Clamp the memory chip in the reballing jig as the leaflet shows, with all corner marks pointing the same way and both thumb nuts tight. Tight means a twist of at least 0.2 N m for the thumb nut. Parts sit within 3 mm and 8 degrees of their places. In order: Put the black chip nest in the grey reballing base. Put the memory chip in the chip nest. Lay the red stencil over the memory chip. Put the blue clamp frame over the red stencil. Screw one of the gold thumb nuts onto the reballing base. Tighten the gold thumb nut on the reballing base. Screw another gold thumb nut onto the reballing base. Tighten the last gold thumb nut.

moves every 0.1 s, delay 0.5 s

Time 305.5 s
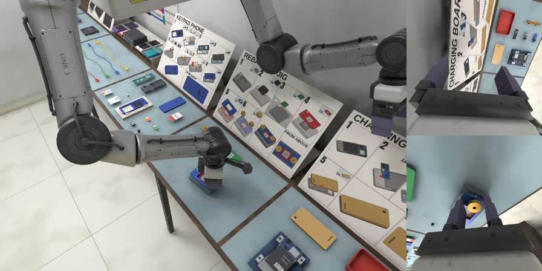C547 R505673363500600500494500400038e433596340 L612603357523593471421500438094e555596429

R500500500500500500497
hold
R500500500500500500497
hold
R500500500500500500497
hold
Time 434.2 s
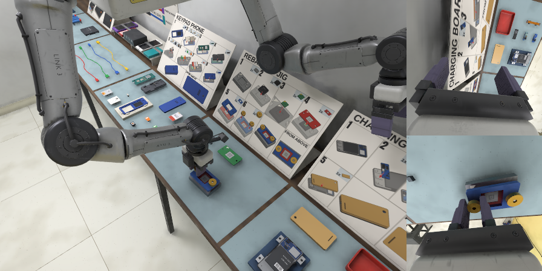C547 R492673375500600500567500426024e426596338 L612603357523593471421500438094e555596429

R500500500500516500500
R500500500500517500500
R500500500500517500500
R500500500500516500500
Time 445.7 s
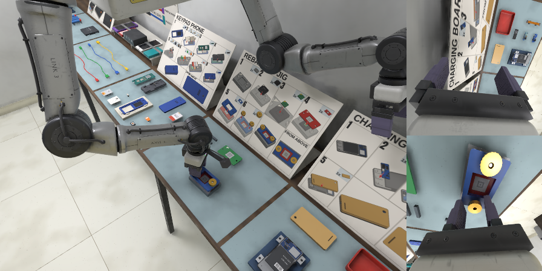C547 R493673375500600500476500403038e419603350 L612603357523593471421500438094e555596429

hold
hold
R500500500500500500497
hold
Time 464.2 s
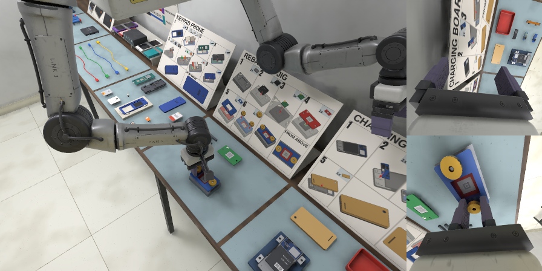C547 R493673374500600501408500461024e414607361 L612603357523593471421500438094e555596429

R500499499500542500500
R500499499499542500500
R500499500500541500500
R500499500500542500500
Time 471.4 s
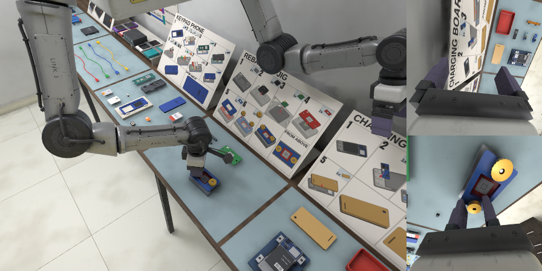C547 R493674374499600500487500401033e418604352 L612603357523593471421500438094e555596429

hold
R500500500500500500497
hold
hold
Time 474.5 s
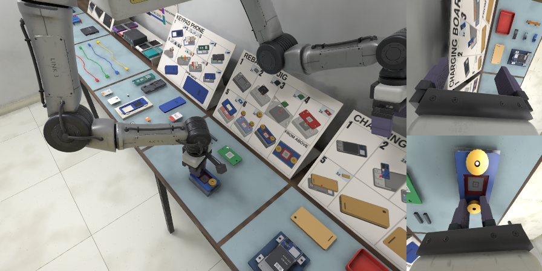C547 R493673374500600501428501430024e414608362 L612603357523593471421500438094e555596429

R500500499500542500500
R500500499500542500500
R500500499500542500500
R500500499500542500500
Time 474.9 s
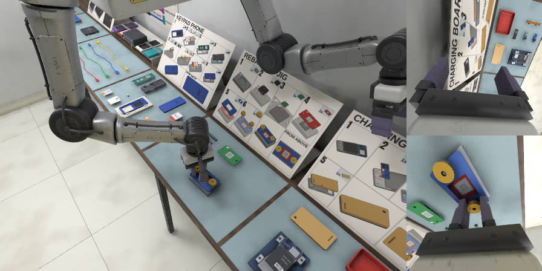C547 R493673374500600501403500476024e412611374 L612603357523593471421500438094e555596429

R500500499500542500500
R500500499500542500500
R500500499500542500500
R500500499500541500500
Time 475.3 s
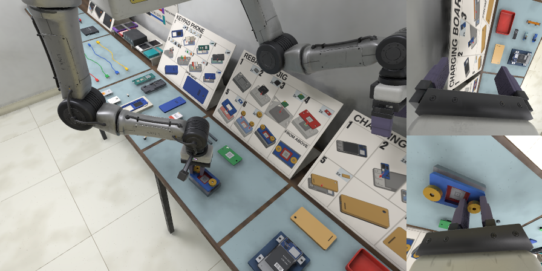C547 R493673374501600501406500535024e413613387 L612603358523593471421500438094e555596429

R500500499500541500500
R500500499500530500500
R500500500500517500500
R500500500500519500500
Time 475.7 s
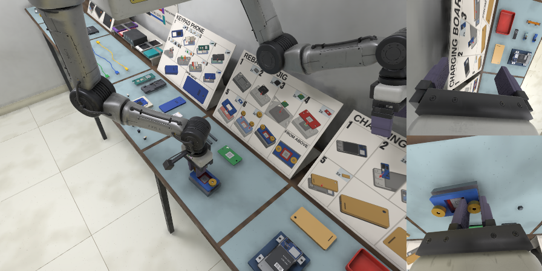C547 R492674374501600501442500582024e417613402 L612603358523593471421500438094e555596429

R500500500500530500500
R500500500500527500500
hold
hold
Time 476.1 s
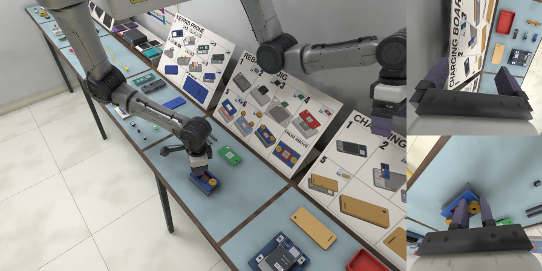C547 R492674374501600500482500598024e421611412 L612603358523593471421500438094e555596429

R500500500500500500500
R500500500500500500514
hold
hold
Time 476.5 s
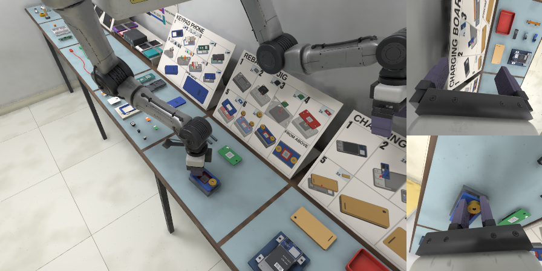C547 R492674374501600500513500599024e426610419 L612603358523593471421500438094e555596429

hold
hold
hold
hold
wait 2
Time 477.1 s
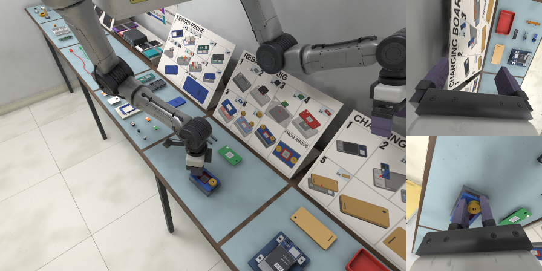C547 R492674374501600500513500599037e426610419 L612603357523593471421500438094e555596429

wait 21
Re495502493
Re487505481
Re481507471
R500500499e481507466
Re482506465
Re484504465
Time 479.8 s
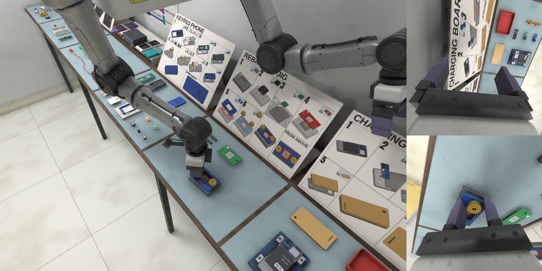C547 R492674374501600500513500599038e425610418 L612603358523593471421500438094e555596429

Re489502475
hold
hold
R500500501500499500500
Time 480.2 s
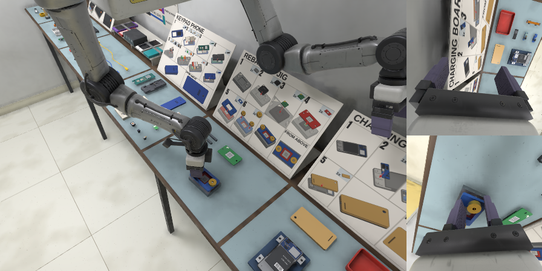C547 R493674374501600499513500599038e418612406 L612603357523593471421500438094e555596429

R500500500500490500500
R500500500500477500500
R500500499500469500500
R500500500500467500500
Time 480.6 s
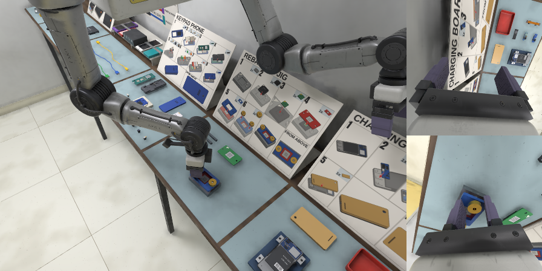C547 R492674374501600500513500599038e415613399 L612603357523593471421500438094e555596429

R500500500500467500500
R500500500501468500500
R500500499501468500500
R500500500500468500500
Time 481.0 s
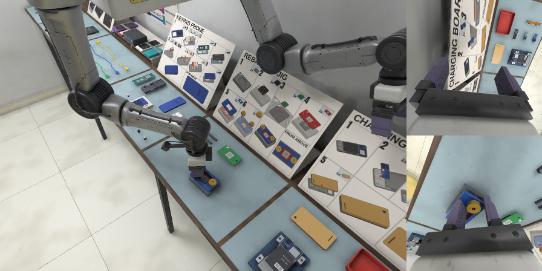C547 R492674374501600500487500599038e414613394 L612603357523593471421500438094e555596429

R500500501500467500500
R500500500500467500500
R500500499500468500500
R500500500501468500500
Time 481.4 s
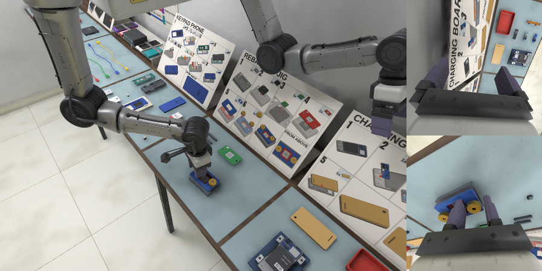C547 R493674374501600501439500579038e412613385 L612603357523593471421500438094e555596429

R500500501501468500500
R500500500500467500500
R500500500500467500500
R500500499500468500500
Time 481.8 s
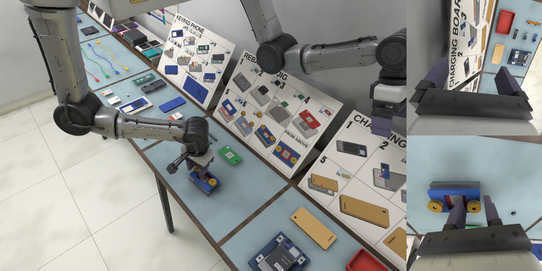C547 R493674374501600501413500548038e412611376 L612603357523593471421500438094e555596429

R500500500500468500500
R500500500501468500500
R500500500501468500500
R500500499500468500500
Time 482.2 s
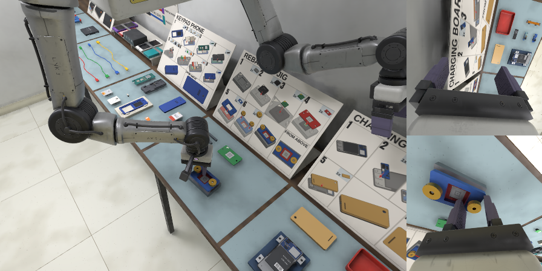C547 R493674374500600501400500504038e413609368 L612603357523593471421500438094e555596429

R500500500500467500500
R500500500500467500500
R500499500500468500500
R500499500500468500500
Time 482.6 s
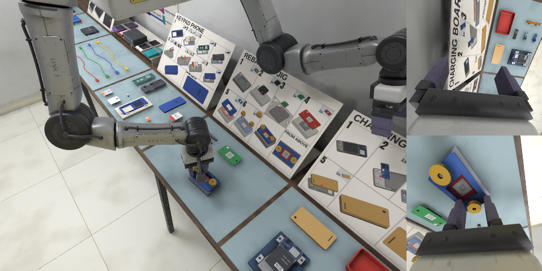C547 R493674374500600502411500454038e415607360 L612603357523593471421500438094e555596429

R500500500501468500500
R500500500500467500500
R500500500500468500500
R500500500500478500500
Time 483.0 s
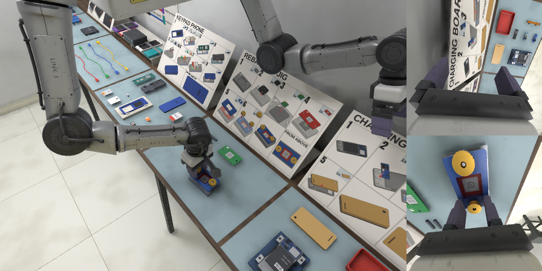C547 R493674374499600501437500422038e417604353 L612603357523593471421500438094e555596429

hold
hold
R500500500500500500500
hold
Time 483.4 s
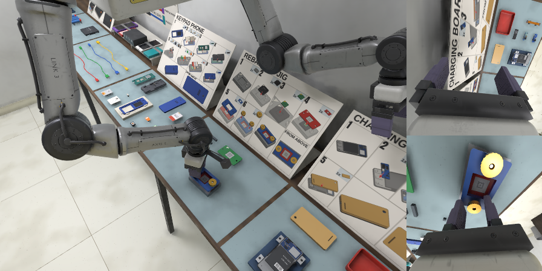C547 R492674374499600500479500402038e420601347 L612603357523593471421500438094e555596429

hold
hold
R500500501500500500497
hold
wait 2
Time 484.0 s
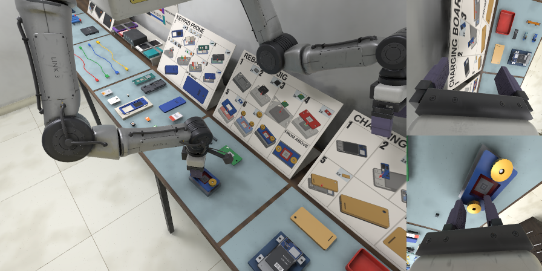C547 R492674374499600500487500401038e421601346 L612603357523593471421500438094e555596429

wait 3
R500500500500500500497
R500500499500500500497
R500500499500500500497
R500500500500500500497
R500500500500500500497
R500500500500500500497
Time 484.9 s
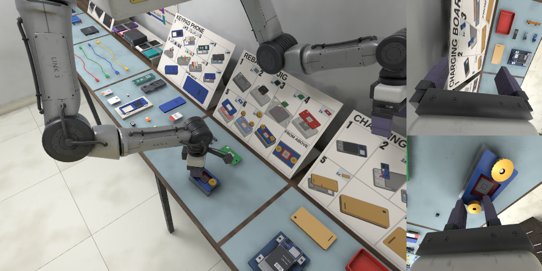C547 R492674374499600500487500401034e421601346 L612603357523593471421500438094e555596429

R500500500500500500497
R500500500500500500497
R500500500500500500497
hold
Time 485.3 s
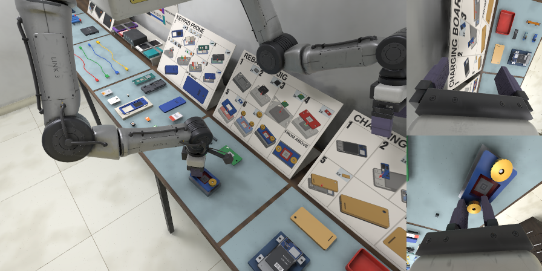C547 R492674374499600500487500401028e421601346 L612603357523593471421500438094e555596429

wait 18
R500500500500506500500
R500500500500522500500
R500500500500535500500
R500500500500541500500
R500500500500542500500
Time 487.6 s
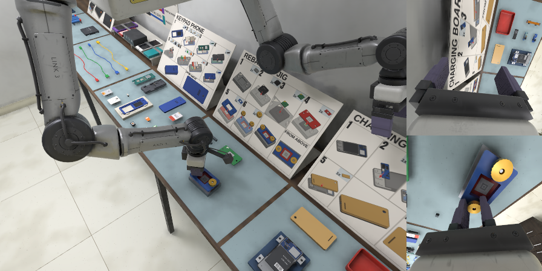C547 R492674374499600500486500401024e421601346 L612603357523593471421500438094e555596429

R500500500500543500500
R500500500500542500500
R500500500500542500500
R500500500500542500500
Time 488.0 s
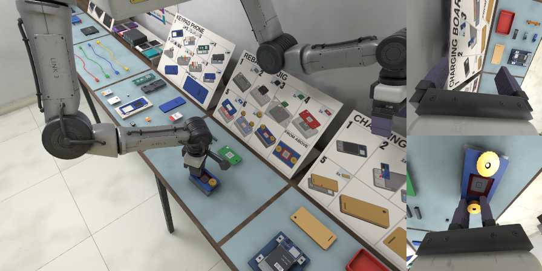C547 R492674374499600501448500414024e418604352 L612603357523593471421500438094e555596429

R500500500500542500500
R500500500500542500500
R500500500500542500500
R500500500500542500500
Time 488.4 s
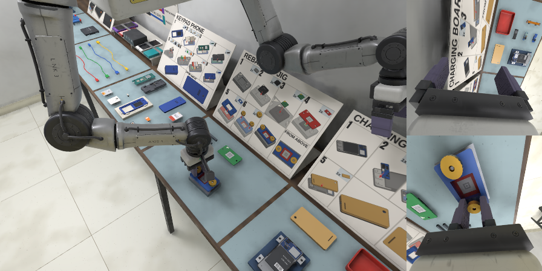C547 R493674374500600501406500466024e414608363 L612603357523593471421500438094e555596429

R500500499500542500500
R500500499500542500500
R500500499500541500500
R500500499500542500500
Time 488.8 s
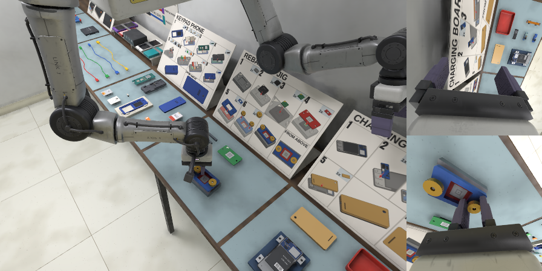C547 R493674374500600501402500518024e412611375 L612603357523593471421500438094e555596429

R500500499500542500500
R500500500500542500500
R500500500500542500500
R500500500500542500500
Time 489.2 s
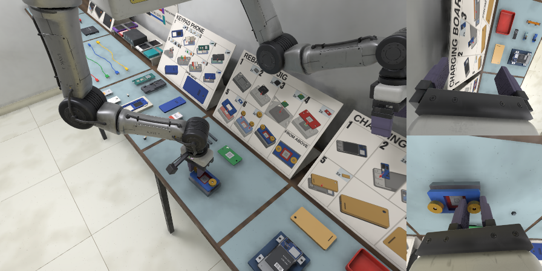C547 R492674374501600501428500570024e413613389 L612603358523593471421500438094e555596429

R500500500500535500500
R500500500500520500500
hold
hold
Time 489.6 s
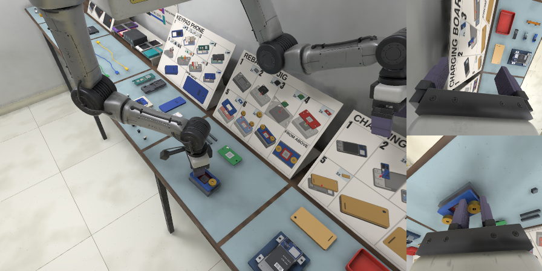C547 R492674374501600500481500598024e417613404 L612603358523593471421500438094e555596429

R500500500500499500514e511496516
Re520492529
hold
hold
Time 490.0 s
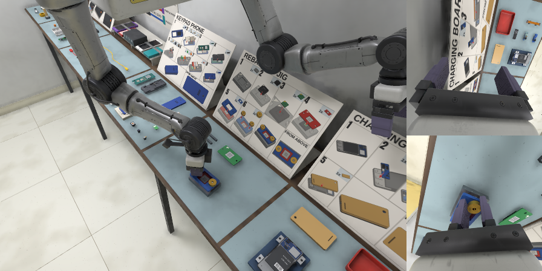C547 R492674374502600500514500599024e421612412 L612603357523593471421500438094e555596429

hold
hold
hold
hold
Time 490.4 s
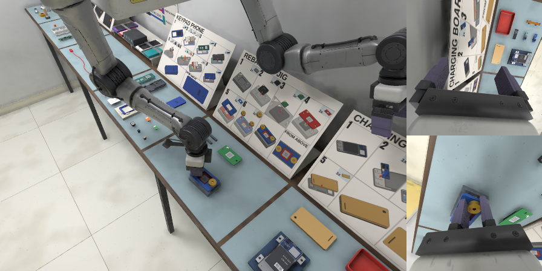C547 R492674374502600500513500599029e426610419 L612603358523593471421500438094e555596429

hold
hold
hold
hold
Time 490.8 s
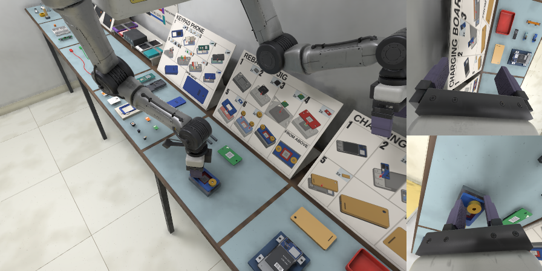C547 R492674374502600500513500599038e426610419 L612603357523593471421500438094e555596429

hold
hold
R500500500500500500497
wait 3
R500500500500500500497
hold
R500500500500500500497
hold
R500500500500500500497
hold
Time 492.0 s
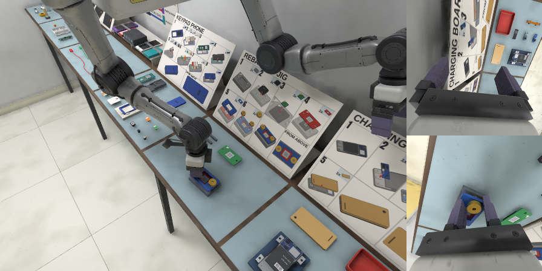C547 R492674374502600500513500599032e426610419 L612603357523593471421500438094e555596429

R500500500500500500497
hold
R500500500500500500497
hold
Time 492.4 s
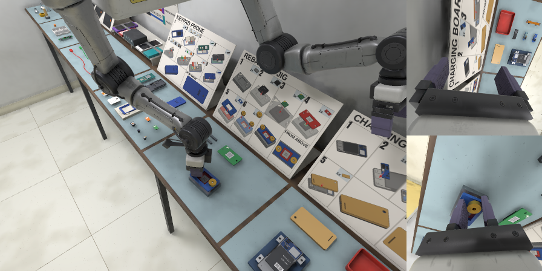C547 R492674374502600500513500599026e426610419 L612603357523593471421500438094e555596429

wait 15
R500500500500500500514
hold
hold
hold
hold
hold
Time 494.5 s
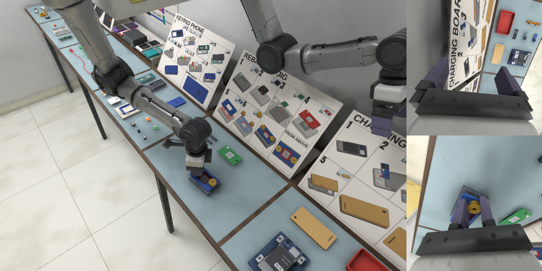C547 R492674374502600500513500599024e426610419 L612603357523593471421500438094e555596429

hold
hold
hold
hold
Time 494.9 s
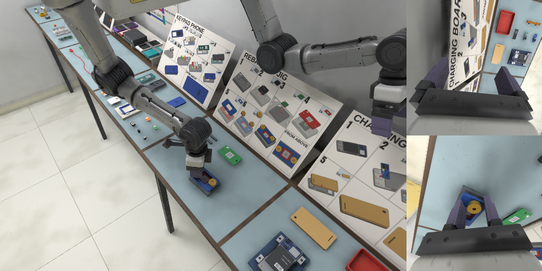C547 R492674374502600500513500599038e426610419 L612603357523593471421500438094e555596429

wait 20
Re495502493
Re487505481
Re481507471
R500500499e481507466
Re482506465
Re485504465
Re490502475
hold
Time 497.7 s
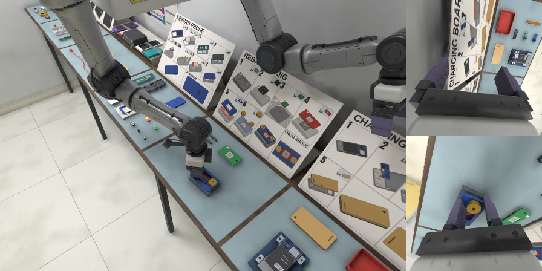C547 R492674374501600500513500599038e422611413 L612603357523593471421500438094e555596429

R500500501
hold
hold
R500500500500499500500
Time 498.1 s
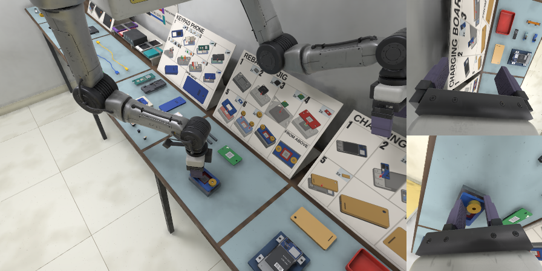C547 R492674374501600500513500599038e416613400 L612603357523593471421500438094e555596429

R500500500500490500500
R500500500500477500500
R500500499500469500500
R500500499499467500500
R500500499499467500500
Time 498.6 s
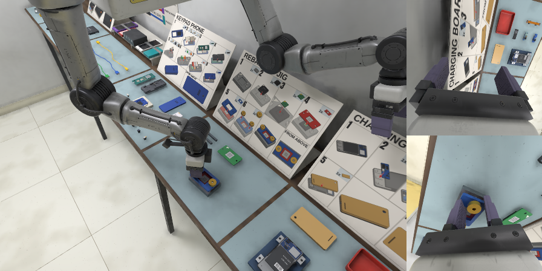C547 R492674374502600500512500599038e415613399 L612603357523593471421500438094e555596429

R500500500500467500500
R500500499500468500500
R500500500500468500500
R500500501500468500500
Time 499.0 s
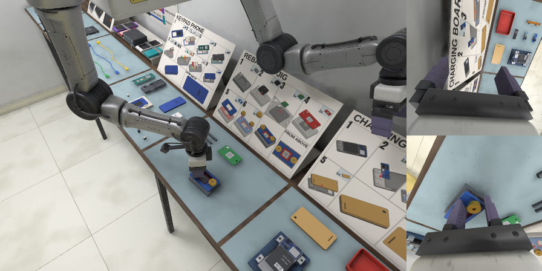C547 R492674374501600500475501597038e413613392 L612603357523593471421500438094e555596429

R500500500500468500500
R500500500500467500500
R500500500500467500500
R500500500500468500500
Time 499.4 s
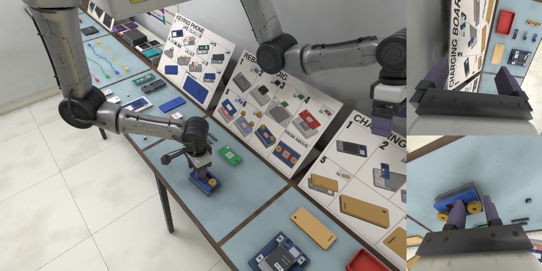C547 R493674374502600500439501579038e412612383 L612603357523593471421500438094e555596429

R500500500500468500500
R500500500500468500500
R500500499499468500500
R500500500500468500500
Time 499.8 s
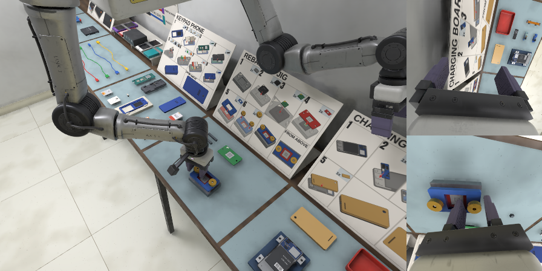C547 R493674374501600500407501537038e412611374 L612603357523593471421500438094e555596429

R500500500500467500500
R500500500500467500500
R500500500499468500500
R500500500499468500500
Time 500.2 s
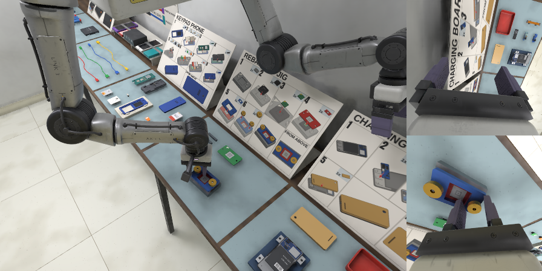C547 R493674374501600500400501498038e413609366 L612603357523593471421500438094e555596429

R501500500500468501500
R501500500500467501500
R500500500500467500500
R499500500500468500500
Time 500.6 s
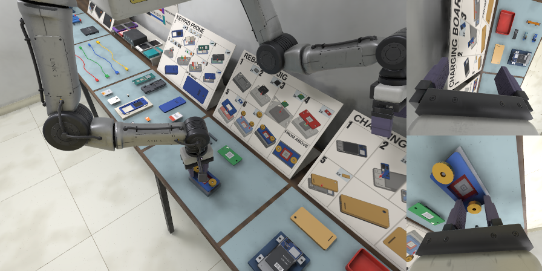C547 R492674374501600500415501448038e414606358 L612603357523593471421500438094e555596429

R499499500500468500500
R500499499500468500500
R500500500500478500500
R500500500500491500500
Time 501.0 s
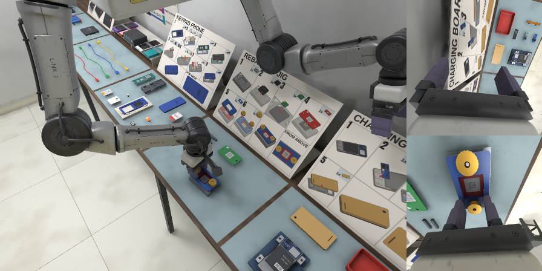C547 R493674374501600500447500415038e417603351 L612603357523593471421500438094e555596429

hold
R500500500500500500500
hold
hold
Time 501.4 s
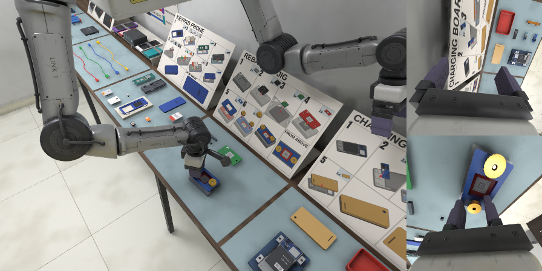C547 R492674374501600500486500401038e420601346 L612603357523593471421500438094e555596429

hold
R500500501500500500497
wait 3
R500500500500500500497
hold
R500500500500500500497
